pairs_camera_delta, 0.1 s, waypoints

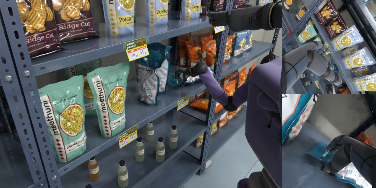R 249 -86 1421, -16 68 71, -41 -70 58, 47, tips 17 9 106, 26 71 106, 7 71 106. L 259 -243 666, -5 -44 90, 95 -31 -10, 83, tips 17 11 104, 26 -92 107, 7 -92 107. Camera 1547, -1 -89 -46

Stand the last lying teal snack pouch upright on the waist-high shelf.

R: position x=-2 y=+11 z=+9 grip=-1 thumb thumb_x=+0 thumb_y=+1 thumb_z=-1 index index_x=+0 index_y=+0 index_z=+0 middle middle_x=+0 middle_y=+0 middle_z=+0 | L: position x=+0 y=+0 z=+0 rotation rx=+0.0 ry=-0.2 rz=+0.1
